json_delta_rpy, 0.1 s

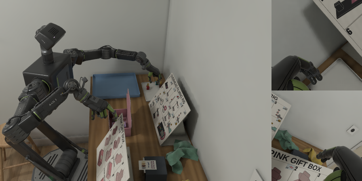R 453 -298 332, 21 0 -98, 98 0 21, 96, tips 15 -12 123, 23 106 124, 6 106 125, -10 40 66, -21 39 60. L 599 426 124, 0 2 -100, -97 -23 -1, 31, tips 14 -24 125, 24 -70 126, 7 -70 125, -10 -40 66, -22 -39 59. Base. Camera 784 -1213 1142, -16 81 -56, 98 21 3

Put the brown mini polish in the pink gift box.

{"left": {"position": {"x": 7.7, "y": 21.1, "z": -4.0}, "rotation": {"roll": -0.4, "pitch": 0.2, "yaw": 1.1}, "grip": 0.35}}
